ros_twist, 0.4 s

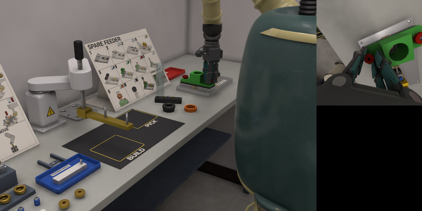R 521 -492 929, -1 -1 -100, 75 -66 0, 25. Base. Camera -131 960 1449, 50 -78 -38, -84 -54 0

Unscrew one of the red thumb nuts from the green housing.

twist: {linear: {x: 0.000, y: 0.000, z: 0.000}, angular: {x: 0.01, y: -0.01, z: 2.08}}
gripper: {position: 0.015}
cmd_vel: {linear: {x: 0.000, y: 0.000}, angular: {z: 0.000}}
